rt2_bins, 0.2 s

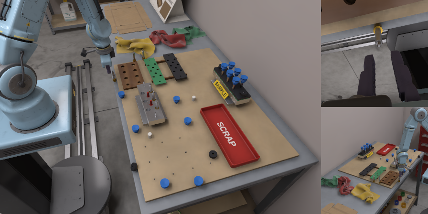R 346 253 78, 0 0 -100, 0 -100 0, 22. Base. Camera 368 -617 683, 18 66 -73, 96 -27 -2

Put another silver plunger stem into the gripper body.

0 136 127 116 128 128 128 177 128 128 128
